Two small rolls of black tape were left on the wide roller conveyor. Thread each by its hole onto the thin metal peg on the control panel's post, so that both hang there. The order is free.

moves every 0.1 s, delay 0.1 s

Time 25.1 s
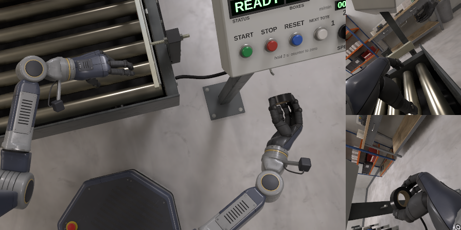C581 R571720292478500598584550519054t516512625i521582625m504582625r488576622l473578609e496705190 L452737314534594504410534474096t515512623i524394624m507394625r490460566l479461560e396707234

Rt500520497 Lr497444549l494459546
Lr499444527l491439528
Lr500461505l495450504
Lr500483498
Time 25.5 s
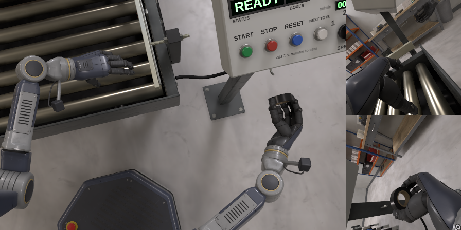C581 R571720292478500598584550519054t515512624i521581625m504582625r488576622l473578609e496705190 L452737314534594504410534474096t515512623i521394624m505394625r487411623l473423610e396707234

Lr500492498l501491495
hold
R498498503 L500500496l499494497
R495495513 L501501488r500499500l499494497
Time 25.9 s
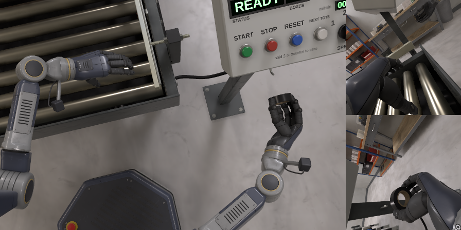C581 R571720292478500598584550519054t515512624i521581625m504582625r488576622l473578609e496705190 L452737314534594504410534474096t515512623i521394624m505394625r487394621l473401605e396707234

R492491523500499499500 L502503481499500500500
R490490526 L504505476498500499500
R490492525 L505506474498500499500
R492494523 L505506476498500500500
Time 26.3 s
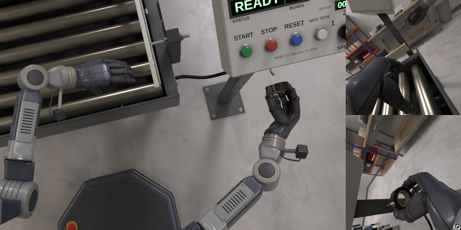C581 R568718299477500597584550520054t515512624i521581625m504582625r488576622l473578609e496703195 L453739308535594503410534474096t515512623i521394624m505394625r487393621l472396602e399708227

R495497521 L504508481
R496499519 L503509486
R496501517 L502507491
R496502515 L501503496
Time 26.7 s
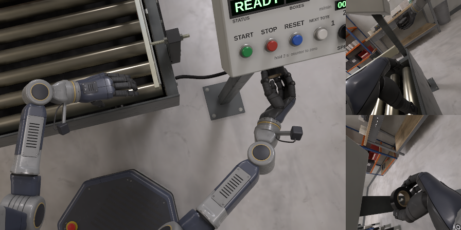C581 R565716310477500597584550520054t515512624i521581625m504582625r488576622l473578609e497700201 L455743298535594501410534473096t515512623i521394624m505394625r487393621l472395602e404708219

R496503513
R496504513
R497505513
R498505511
